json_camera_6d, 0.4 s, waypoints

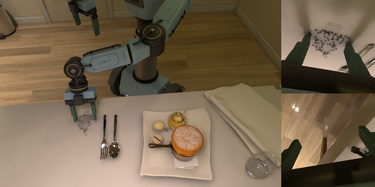R -218 -273 811, 2 64 77, 76 49 -43, 110. L -223 96 796, 5 91 41, 100 -8 3, 65. Camera 684, -2 -64 -77
{"right": {"position": [-0.218, -0.273, 0.811], "rotation": [0.649, -0.595, 0.475, 0.760, 0.488, -0.429], "gripper": 0.110}, "left": {"position": [-0.223, 0.096, 0.796], "rotation": [-0.061, -0.407, 0.911, 0.997, -0.075, 0.034], "gripper": 0.065}}

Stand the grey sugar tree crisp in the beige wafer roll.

{"right": {"position": [-0.218, -0.272, 0.811], "rotation": [0.649, -0.594, 0.475, 0.760, 0.488, -0.429], "gripper": 0.110}, "left": {"position": [-0.226, 0.066, 0.819], "rotation": [-0.063, -0.432, 0.899, 0.996, -0.078, 0.032], "gripper": 0.065}}
